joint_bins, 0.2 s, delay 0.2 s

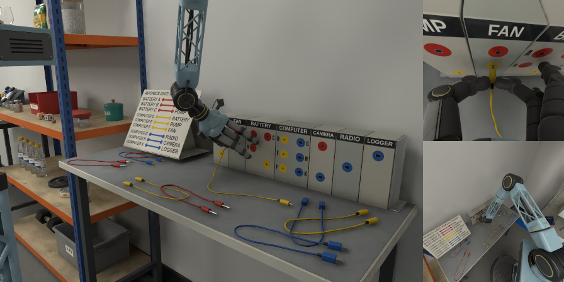R joints 52 69 22 111 14 -44 52, 677 -404 103, 57 -41 -71, -49 -86 11, 6, tips 0 -17 158, 30 95 176, 0 12 161, -30 95 177. Torso joints 796. Base. Camera -469 -713 412, 92 31 -24, 32 -95 -1

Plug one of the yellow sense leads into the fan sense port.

135 138 130 130 100 102 135 0 128 128 128 128 128 128 128 128 128 128 128 128 128 128 128 128
